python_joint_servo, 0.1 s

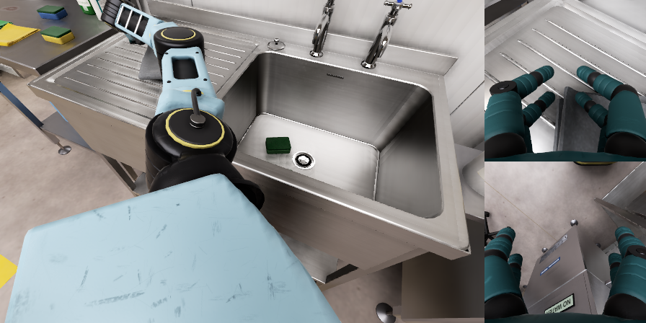R joints 144 54 -126 110 -59 91 136, 418 -242 1033, 0 0 -100, 0 100 0, 112, tips 19 -66 131, 19 66 131, -19 66 131, -19 -66 131. L joints 71 76 103 41 141 53 -142, 38 966 947, 21 79 -57, 98 -19 9, 25, tips 19 21 131, 19 -21 131, -19 -21 131, -19 21 131. Torso joints 610. Camera 77 71 1301, 20 56 -80, 94 -34 0
right.servo_j([2.517, 0.944, -2.197, 1.912, -1.033, 1.591, 2.373])
right.gripper.move(0.112)
right.move_thumb(0.019, -0.066, 0.131)
right.move_index(0.019, 0.066, 0.131)
right.move_middle(-0.019, 0.066, 0.131)
right.move_ring(-0.019, -0.066, 0.131)
left.servo_j([1.245, 1.321, 1.800, 0.724, 2.458, 0.919, -2.470])
left.gripper.move(0.025)
left.move_thumb(0.019, 0.021, 0.131)
left.move_index(0.019, -0.021, 0.131)
left.move_middle(-0.019, -0.021, 0.131)
left.move_ring(-0.019, 0.021, 0.131)
torso.move(0.610)

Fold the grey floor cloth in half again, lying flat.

left.servo_j([1.250, 1.305, 1.745, 0.751, 2.488, 0.939, -2.458])
left.gripper.move(0.026)
